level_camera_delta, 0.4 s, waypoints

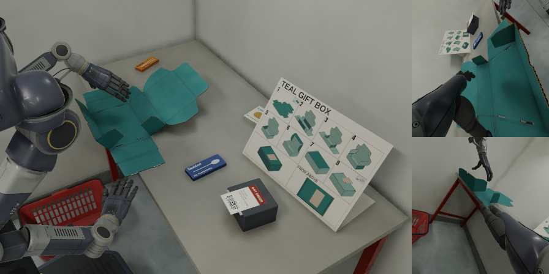R -287 1027 805, 4 88 47, 10 -47 88, 30, tips 56 104 74, 27 143 97, 4 154 102, -17 144 97, -40 123 85. L -368 871 1245, 26 88 39, -84 2 53, 96, tips 15 37 106, 21 -130 108, 4 -131 108, -12 -131 104, -30 -124 85. Base. Camera 1774, 0 66 75, 100 0 0

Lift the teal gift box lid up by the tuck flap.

R501534504504501499499t501500500i500500500m500499500r500500500l500500500 L520482478499464502500t500499500i500500500m500500500r500500500l500499499 B500500500
